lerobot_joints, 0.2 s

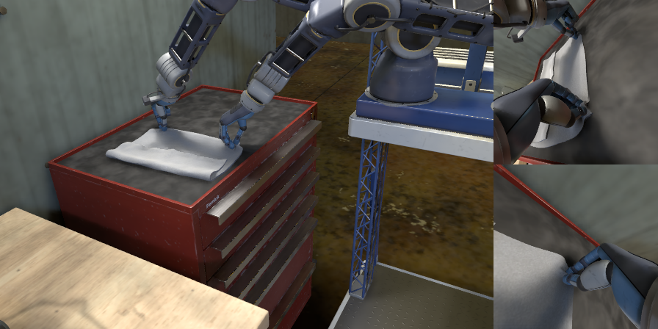R joints 62 64 -15 81 127 -17 -82, 339 -766 14, 0 0 -100, -43 -90 0, 0, tips 12 31 105, 14 43 105, 5 37 58, -9 34 51. L joints -57 72 40 79 -107 36 93, 337 -520 14, 0 -1 -100, -48 88 0, 0, tips 14 -37 102, 16 -49 105, 2 -46 104, -11 -43 102. Torso joints 730. Camera 1227 69 518, -75 -46 -47, -51 86 -4
{"right_j1.pos": 62.4, "right_j2.pos": 64.2, "right_j3.pos": -15.5, "right_j4.pos": 81.0, "right_j5.pos": 127.0, "right_j6.pos": -16.6, "right_j7.pos": -81.9, "right_grip.pos": 0, "right_thumb_x.pos": 12.1, "right_thumb_y.pos": 31.4, "right_thumb_z.pos": 104.7, "right_index_x.pos": 13.9, "right_index_y.pos": 43.1, "right_index_z.pos": 105.5, "right_middle_x.pos": 5.4, "right_middle_y.pos": 36.7, "right_middle_z.pos": 57.7, "right_ring_x.pos": -8.6, "right_ring_y.pos": 33.7, "right_ring_z.pos": 51.4, "left_j1.pos": -57.2, "left_j2.pos": 71.7, "left_j3.pos": 39.5, "left_j4.pos": 79.0, "left_j5.pos": -106.9, "left_j6.pos": 36.1, "left_j7.pos": 93.1, "left_grip.pos": 0, "left_thumb_x.pos": 13.9, "left_thumb_y.pos": -36.5, "left_thumb_z.pos": 101.9, "left_index_x.pos": 15.6, "left_index_y.pos": -49.0, "left_index_z.pos": 105.0, "left_middle_x.pos": 2.3, "left_middle_y.pos": -45.6, "left_middle_z.pos": 103.8, "left_ring_x.pos": -10.5, "left_ring_y.pos": -43.2, "left_ring_z.pos": 102.2, "t1.pos": 729.7}

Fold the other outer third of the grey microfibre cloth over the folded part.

{"right_j1.pos": 62.7, "right_j2.pos": 62.3, "right_j3.pos": -14.1, "right_j4.pos": 81.4, "right_j5.pos": 126.3, "right_j6.pos": -18.3, "right_j7.pos": -83.6, "right_grip.pos": 0, "right_thumb_x.pos": 18.1, "right_thumb_y.pos": 68.9, "right_thumb_z.pos": 82.1, "right_index_x.pos": 23.0, "right_index_y.pos": 6.5, "right_index_z.pos": 79.6, "right_middle_x.pos": 5.4, "right_middle_y.pos": 36.6, "right_middle_z.pos": 56.0, "right_ring_x.pos": -8.7, "right_ring_y.pos": 34.2, "right_ring_z.pos": 49.5, "left_j1.pos": -56.2, "left_j2.pos": 70.1, "left_j3.pos": 40.2, "left_j4.pos": 79.6, "left_j5.pos": -104.3, "left_j6.pos": 35.5, "left_j7.pos": 90.2, "left_grip.pos": 0, "left_thumb_x.pos": 17.6, "left_thumb_y.pos": -63.7, "left_thumb_z.pos": 85.6, "left_index_x.pos": 16.7, "left_index_y.pos": -28.1, "left_index_z.pos": 95.2, "left_middle_x.pos": 4.2, "left_middle_y.pos": -36.7, "left_middle_z.pos": 99.8, "left_ring_x.pos": -10.5, "left_ring_y.pos": -42.8, "left_ring_z.pos": 102.2, "t1.pos": 729.5}
